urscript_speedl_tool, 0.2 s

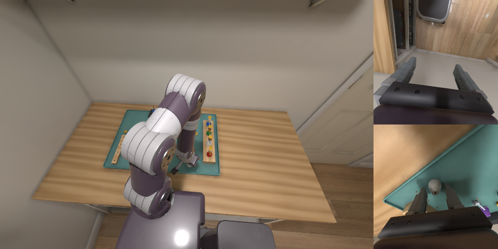R 17 755 338, 12 97 20, -87 0 49, 45. L -468 513 -131, 0 100 0, -7 0 -100, 94. Base. Head -86 52. Camera 1588, 0 79 61, 100 0 0

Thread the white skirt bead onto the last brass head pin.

speedl(in_tool([0.006, -0.001, 0.022, 0.00, 0.00, 0.00]), a=5) # right
rq_move(133) # right
speedl(in_tool([0.000, 0.000, 0.000, 0.00, 0.00, 0.00]), a=5) # left
rq_move(0) # left
set_base([0.000, 0.000, 0.00])
set_head([0.00, 0.00])
